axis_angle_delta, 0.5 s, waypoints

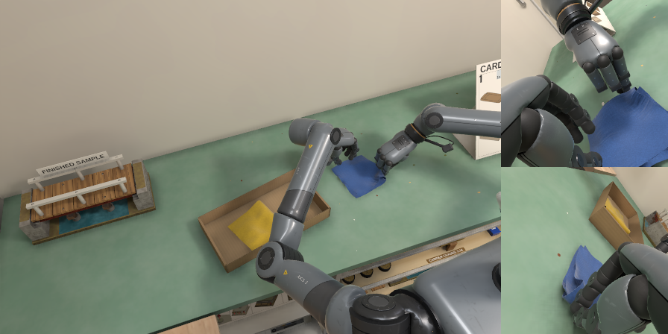R 539 -161 25, 16 11 -98, -10 99 10, 0, tips 15 41 123, 24 48 124, 6 45 64, -14 43 56. L 597 -45 82, 1 -17 -98, -10 98 -17, 21, tips 17 -28 123, 25 -65 125, 6 -65 124, -14 -65 121. Camera -50 464 1027, 60 -19 -77, -38 -92 -7

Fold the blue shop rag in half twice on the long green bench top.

right position: 0.0 0.0 0.0; rotation: 0.94 0.34 0.02 0.1; gripper: 0.0; thumb: 0.4 1.4 -0.5; index: -0.1 -1.5 -0.7; middle: 0.0 0.0 0.0; ring: 0.0 -0.1 0.0
left position: 3.6 -2.9 0.4; rotation: 1.00 0.09 -0.05 5.9; gripper: 2.1; thumb: 0.0 0.1 0.0; index: 0.0 0.0 0.0; middle: 0.0 0.0 0.0; ring: 0.0 0.0 0.0
